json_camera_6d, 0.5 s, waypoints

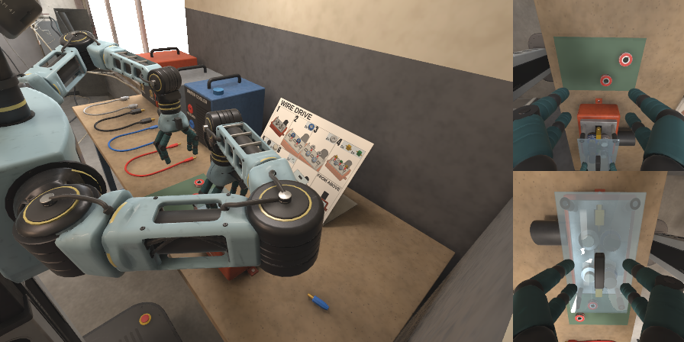R -83 80 697, -6 80 60, -76 35 -55, 60, tips 19 -38 131, 19 38 131, -19 38 131, -19 -38 131. L -243 -56 831, 3 87 49, 76 -34 55, 74, tips 18 45 131, 19 -45 131, -19 -46 131, -19 45 131. Base. Camera 1456, 6 -81 -58
{"right": {"position": [-0.083, 0.080, 0.697], "rotation": [0.653, 0.483, -0.584, -0.755, 0.353, -0.552], "gripper": 0.060, "thumb": [0.019, -0.038, 0.131], "index": [0.019, 0.038, 0.131], "middle": [-0.019, 0.038, 0.131], "ring": [-0.019, -0.038, 0.131]}, "left": {"position": [-0.243, -0.056, 0.831], "rotation": [-0.647, -0.358, 0.674, 0.762, -0.340, 0.551], "gripper": 0.074, "thumb": [0.018, 0.045, 0.131], "index": [0.019, -0.045, 0.131], "middle": [-0.019, -0.046, 0.131], "ring": [-0.019, 0.045, 0.131]}, "base": [0.000, 0.000, 0.000]}

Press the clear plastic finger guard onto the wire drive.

{"right": {"position": [-0.056, 0.048, 0.650], "rotation": [0.653, 0.483, -0.584, -0.755, 0.352, -0.553], "gripper": 0.060, "thumb": [0.019, -0.038, 0.131], "index": [0.019, 0.039, 0.131], "middle": [-0.019, 0.039, 0.131], "ring": [-0.019, -0.038, 0.131]}, "left": {"position": [-0.243, -0.056, 0.831], "rotation": [-0.647, -0.359, 0.673, 0.762, -0.340, 0.551], "gripper": 0.074, "thumb": [0.018, 0.045, 0.131], "index": [0.019, -0.045, 0.131], "middle": [-0.019, -0.046, 0.131], "ring": [-0.019, 0.046, 0.131]}, "base": [0.000, 0.000, 0.000]}
